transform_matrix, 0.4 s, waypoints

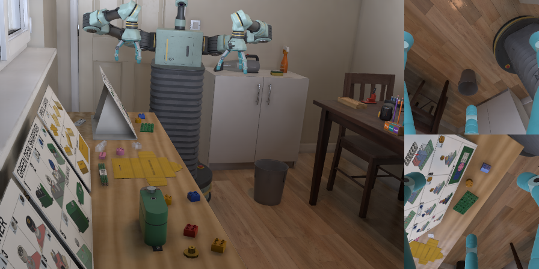R 447 -248 310, 0 0 -100, -14 99 0, 120, tips 0 -68 147, 59 34 147, -59 34 147. L 527 270 305, 0 0 -100, 0 -100 0, 142, tips 0 82 147, 71 -41 147, -71 -41 147. Base. Camera 2658 -69 598, -95 9 -29, 7 99 7
right matrix: -0.990 -0.140 -0.004 0.447 -0.140 0.990 0.000 -0.248 0.004 0.000 -1.000 0.310; gripper: 0.120; thumb: 0.000 -0.068 0.147; index: 0.059 0.034 0.147; middle: -0.059 0.034 0.147
left matrix: 1.000 0.000 -0.002 0.527 0.000 -1.000 0.000 0.270 -0.002 0.000 -1.000 0.305; gripper: 0.142; thumb: 0.000 0.082 0.147; index: 0.071 -0.041 0.147; middle: -0.071 -0.041 0.147
base: 0.000 0.000 0.000

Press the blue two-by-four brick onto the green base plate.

right matrix: -0.883 -0.470 0.002 0.446 -0.470 0.883 0.002 -0.277 -0.003 0.000 -1.000 0.315; gripper: 0.091; thumb: 0.000 -0.058 0.147; index: 0.043 0.025 0.147; middle: -0.043 0.025 0.147
left matrix: 1.000 0.000 -0.001 0.527 0.000 -1.000 0.000 0.270 -0.001 0.000 -1.000 0.305
